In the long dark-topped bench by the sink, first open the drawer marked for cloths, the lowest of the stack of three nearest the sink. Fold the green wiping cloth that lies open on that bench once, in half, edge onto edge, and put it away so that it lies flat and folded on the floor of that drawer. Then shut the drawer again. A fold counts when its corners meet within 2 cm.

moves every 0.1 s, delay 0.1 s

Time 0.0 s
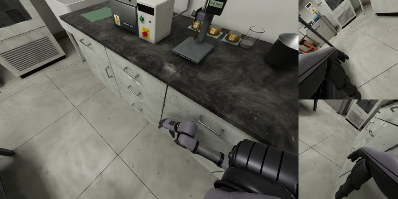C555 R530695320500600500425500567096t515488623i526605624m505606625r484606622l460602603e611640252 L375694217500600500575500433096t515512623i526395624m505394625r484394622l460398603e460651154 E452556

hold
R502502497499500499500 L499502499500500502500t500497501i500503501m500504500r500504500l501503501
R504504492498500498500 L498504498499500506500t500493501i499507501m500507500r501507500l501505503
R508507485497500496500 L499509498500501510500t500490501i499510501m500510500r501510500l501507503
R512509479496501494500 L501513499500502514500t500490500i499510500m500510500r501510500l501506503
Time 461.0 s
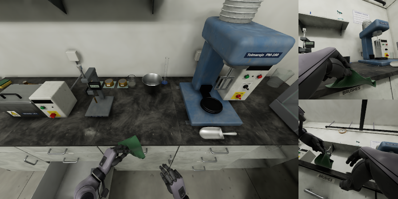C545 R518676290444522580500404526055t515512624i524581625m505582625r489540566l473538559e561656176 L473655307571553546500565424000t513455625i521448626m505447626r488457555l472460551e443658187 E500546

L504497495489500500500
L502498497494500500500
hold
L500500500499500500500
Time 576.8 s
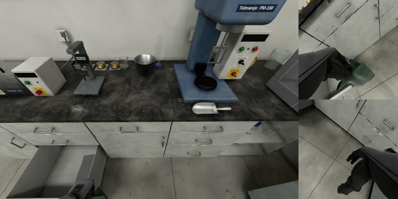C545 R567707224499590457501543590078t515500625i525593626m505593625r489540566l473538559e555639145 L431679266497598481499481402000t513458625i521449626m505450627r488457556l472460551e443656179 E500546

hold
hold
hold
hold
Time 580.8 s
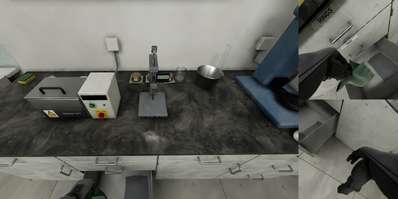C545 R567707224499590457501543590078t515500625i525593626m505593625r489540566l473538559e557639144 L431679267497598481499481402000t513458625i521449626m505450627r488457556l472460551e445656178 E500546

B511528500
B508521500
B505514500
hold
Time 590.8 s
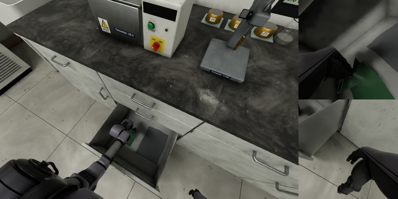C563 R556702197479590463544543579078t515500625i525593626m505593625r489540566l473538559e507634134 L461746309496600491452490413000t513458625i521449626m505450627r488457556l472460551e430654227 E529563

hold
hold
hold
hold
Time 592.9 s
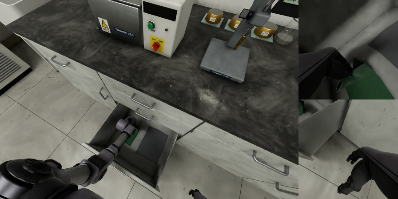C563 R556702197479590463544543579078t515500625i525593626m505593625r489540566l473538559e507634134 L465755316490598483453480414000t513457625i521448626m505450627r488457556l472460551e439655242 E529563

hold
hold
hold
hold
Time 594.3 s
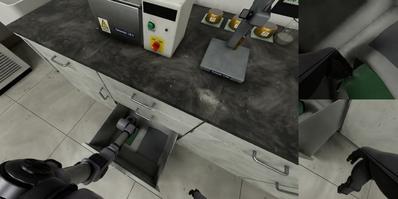C563 R556702197479590463544543579078t515500625i525593626m505593625r489540566l473538559e507634134 L465755317490598483453480414000t513457625i521448626m505450627r488457556l472460551e440654244 E529563

L504508508
L504508507499500501500
L504508506
L503507505499500500500
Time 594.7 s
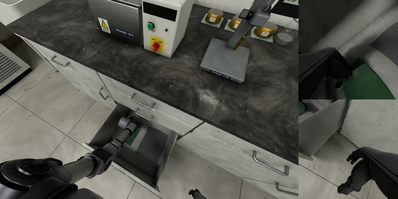C563 R556702197479590463544543579078t515500625i525593626m505593625r489540566l473538559e507634134 L467759320490598481453479414000t513457625i521448626m505450627r488457556l472460551e443653251 E529563

L502507504499500500500
L502507505
L502507504499500501500
L503506504
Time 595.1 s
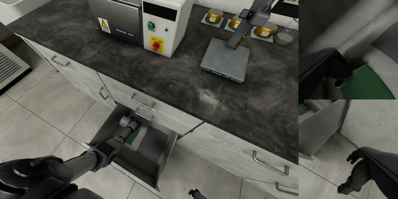C563 R556702197479590463544543579078t515500625i525593626m505593625r489540566l473538559e507634134 L468762322489597480453478414000t513457625i521448626m505450627r488457556l472460551e447652257 E529563

L502506503
L501503502499500500500
hold
hold
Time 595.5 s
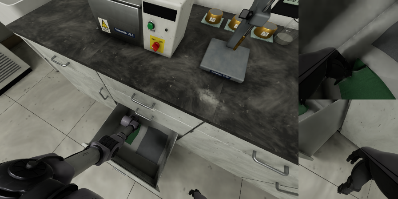C563 R556702197479590463544543579078t515500625i525593626m505593625r489540566l473538559e507634134 L469764324489597479453476415000t513457625i521448626m505450627r488457556l472460551e451649264 E529563

hold
hold
hold
L500501500
hold
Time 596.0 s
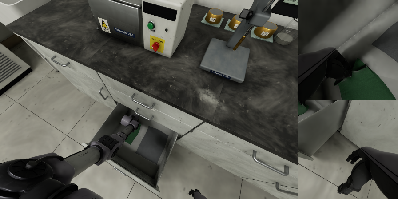C563 R556702197479590463544543579078t515500625i525593626m505593625r489540566l473538559e507634134 L469764324489597479454476415000t513457625i521448626m505450627r488457556l472460551e451649264 E529563

hold
hold
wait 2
L500499501501500500500t509457474i498524488m500524484
L501499502502500499500t506471485i499514494m500513490r500501503l500501502
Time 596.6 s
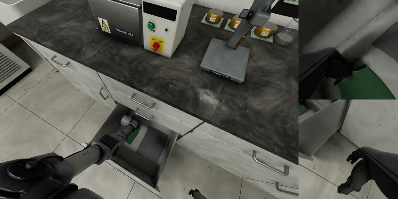C563 R556702197479590463544543579078t515500625i525593626m505593625r489540566l473538559e507634134 L469764324489597479454476415000t513457625i521448626m505450627r488457556l472460551e451649264 E529563

L502499502502500499500t503499497i501493500m500493498r500501505l500501504
L502499503502500499500t502517500i501488499m500481500r500502508l501502508
L502499503502500499500t502521500i502482499m500482499
L501499503502500499500t500519501i501485499m500487499r500501505
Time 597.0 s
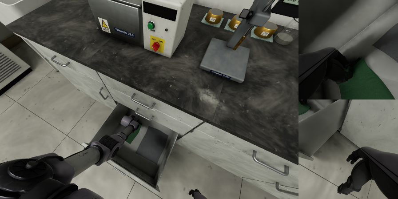C563 R556702197479590463544543579078t515500625i525593626m505593625r489540566l473538559e507634134 L469764325490598482453479414012t515465624i522440625m505437626r489459563l473462557e451649264 E529563

L501499503502500499500t500507500i501493500m500496499r500501503
L501499503502500499500t500501500
L501499502502500499500t500499500m500501500
L502499503502500499500i500501500
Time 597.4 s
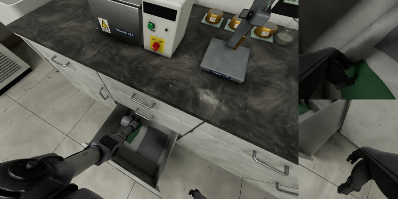C563 R556702197479590463544543579078t515500625i525593626m505593625r489540566l473538559e507634134 L470763326491598485453482414033t515477624i523429625m505429625r489460566l473462559e451649264 E529563

L502499503502500499500
L502499503502500499500
hold
hold
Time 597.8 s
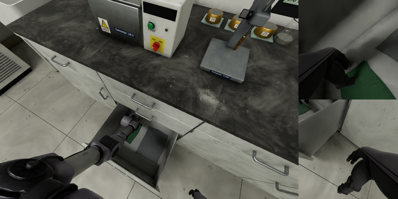C563 R556702197479590463544543579078t515500625i525593626m505593625r489540566l473538559e507634134 L471763327493599487453486413032t515477624i523430625m505430625r489460566l473462559e451649263 E529563

hold
L498490497
L496479493
L491471484499500500500
L488467478498500500500
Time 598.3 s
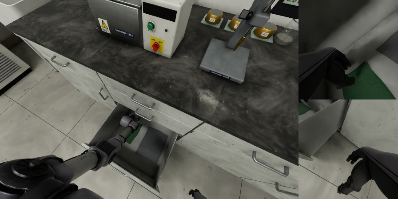C563 R556702197479590463544543579078t515500625i525593626m505593625r489540566l473538559e506634134 L470759326493599488453486413032t515477624i523430625m505430625r489460566l473462559e446652255 E529563

L487466476498500501500
L486464475498500501500
L488469477497500501500
L489475480497500501500
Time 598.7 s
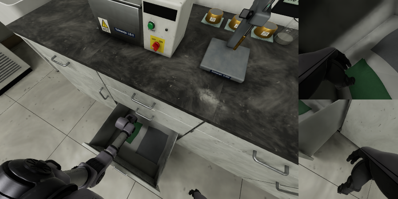C563 R556702197479590463544543579078t515500625i525593626m505593625r489540566l473538559e507634134 L465744317492599485453484413031t515477624i523430625m505430625r489460566l473462559e435655236 E529563

L493485488
hold
hold
L501500501
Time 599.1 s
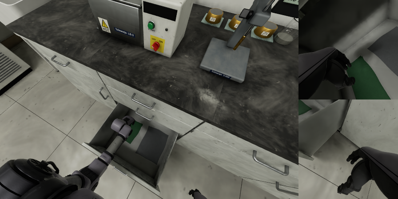C563 R556702197479590463544543579078t515500625i525593626m505593625r489540566l473538559e507634134 L462737311491598483453481414031t515477624i523430625m505430625r489460566l473462559e431654229 E529563

L500499500t500499500
L498489496499500501500t500496500i500504500m500504500
L496476492t500495500
L494464489499500501500i500504500m500504500
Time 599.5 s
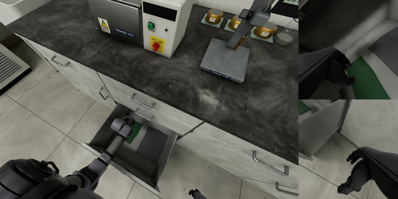C563 R556702197479590463544543579078t515500625i525593626m505593625r489540566l473538559e507634134 L462736311491598483453480414029t515475624i522431625m505431625r489460566l473462559e430654228 E529563

L492458486498500501500t500494498m500503499r500500499
L491455485498500501500t500501500i500499500m500500501r500500499
L491453484498500501500t500498500i500501500m500501500
L490454482t501490497i500506498m500505498r500500498l500500498
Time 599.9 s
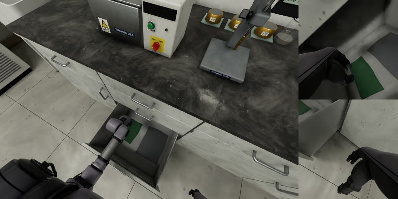C563 R556702197479590463544543579078t515500625i525593626m505593625r489540566l473538559e507634134 L459719305490598481454478414020t515470623i522434625m505435625r489460566l473462559e425652220 E529563

L489455480t500501500i500500501m500501500r500500501l500500501
L489456478i500499501r500500501l500500501
L489457478500500500500t499506502l500500501
L490464481
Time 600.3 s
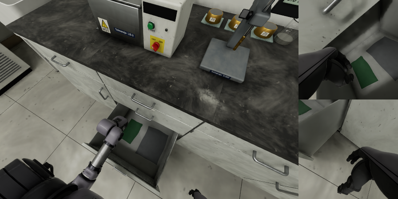C563 R556702197479590463544543579078t515500625i525593626m505593625r489540566l473538559e507634134 L455700297489597480454478414018t515469623i522435626m505436625r489460566l473462560e420649211 E529563

L492472485
L496484492
L499494497
L500499500
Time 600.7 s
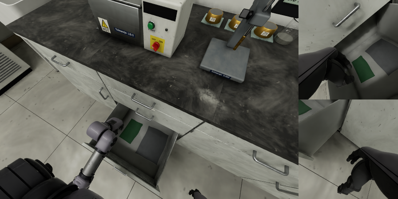C563 R556702197479590463544543579078t515500625i525593626m505593625r489540566l473538559e507634134 L451688291489598481454478414021t515471624i522435626m505436625r489460566l473462560e416646206 E529563

hold
hold
B493500500
B479500501
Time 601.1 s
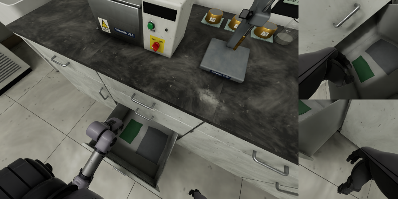C563 R556702197479590463544543579078t515500625i525593626m505593625r489540566l473538559e507634134 L451688291489597480454478414021t515471624i522435626m505436625r489460566l473462560e416646206 E529563

B462500501
B452500502
L495501491500500500500 B447500502
B452500502
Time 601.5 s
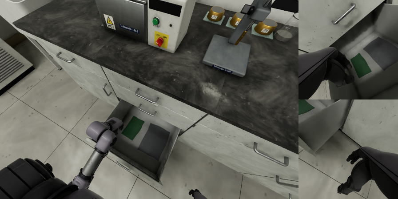C562 R556702198479590463544543579078t515500625i525593626m505593625r489540566l473538559e506634133 L451688291489597480454478414020t515471624i522435626m505436625r489460566l473462560e415646206 E529563

L502500503 B464499501
B481499500
hold
hold
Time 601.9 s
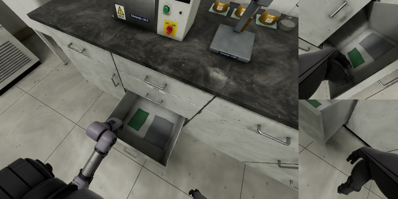C563 R555702196479590463544543579078t515500625i525593626m505593625r489540566l473538559e507633135 L451688290489597481454478414021t515471624i522435626m505436625r489460566l473462560e416646206 E529563

hold
hold
hold
hold
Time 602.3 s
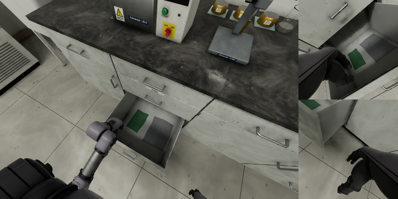C563 R556702197479590463544543579078t515500625i525593626m505593625r489540566l473538559e507634133 L451688291489598481454478414021t515471624i522435626m505436625r489460566l473462560e416646205 E529563

hold
hold
hold
hold
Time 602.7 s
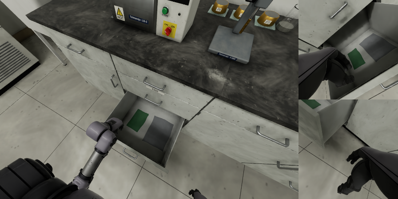C563 R556702197479590463544543579078t515500625i525593626m505593625r489540566l473538559e507634134 L451688291489598481454478414021t515471624i522435626m505436625r489460566l473462560e416646205 E529563

L492500484501501500500
L485501470503503501500
L478502457503503500500
L476502452503501498500
